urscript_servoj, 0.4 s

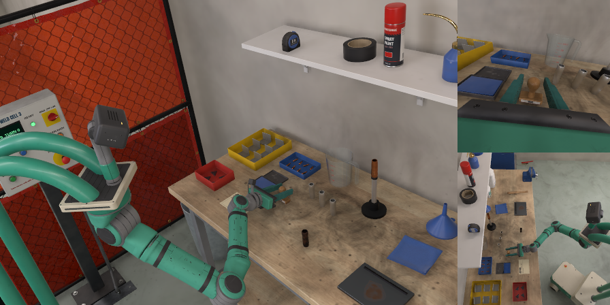R joints 19 54 -95 115 -5 -54 -117, 590 497 55, 65 70 -28, 73 -68 0, 54. Camera 728 -1060 1280, -19 82 -54, 98 12 -16
servoj([0.3396, 0.9511, -1.6599, 2.0082, -0.0902, -0.9365, -2.0348])
rq_move(147)

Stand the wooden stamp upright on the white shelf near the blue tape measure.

servoj([0.3350, 0.9517, -1.6573, 1.9992, -0.0903, -0.9301, -2.0337])
rq_move(226)
